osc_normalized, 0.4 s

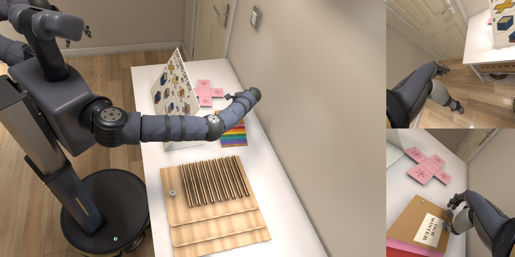R 691 -339 58, 0 0 -100, 71 71 0, 41, tips 15 19 124, 23 75 125, 6 75 125, -10 40 66, -21 39 60. L 317 374 282, 0 0 -100, -100 0 0, 96, tips 15 12 123, 21 -106 124, 4 -106 125, -13 -107 122, -28 -104 102. Base. Camera -168 -729 1002, 50 38 -78, 66 -75 6

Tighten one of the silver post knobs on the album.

[0.002, -0.002, -0.002, -0.003, -0.007, 0.380, 0.15, 0.000, 0.000, 0.000, 0.000, 0.000, 0.000, 0.000, 0.000, 0.000, 0.000, 0.000, 0.000, 0.000, 0.000, 0.000, 0.000, 0.000, 0.000, 0.000, 0.000, 0.000, -1.00, 0.000, 0.000, 0.000, 0.000, 0.000, 0.000, 0.000, 0.000, 0.000, 0.000, 0.000, 0.000, 0.000, 0.000, 0.000, 0.000, 0.000, 0.000]
